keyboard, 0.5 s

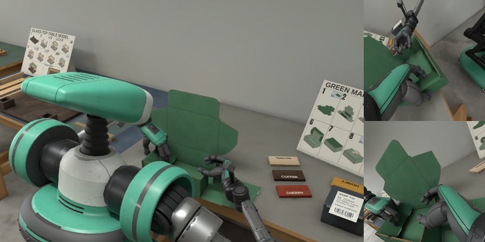R 65 747 1041, -79 23 57, 55 -14 82, 34, tips 15 22 124, 24 71 126, 6 71 125, -10 40 66, -21 39 60. L -119 771 1124, -9 99 5, -87 -10 49, 43, tips 15 -26 124, 24 -84 125, 6 -85 125, -10 -40 66, -22 -39 60. Base. Camera 1629, -1 48 88, 100 2 0

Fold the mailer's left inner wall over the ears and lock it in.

R> z3 ring 1 0 0 L> a1 i1 j1 x8 thumb 1 -1 -1 index -1 6 0 middle 0 7 -1 ring 0 0 -5 little 0 0 -4
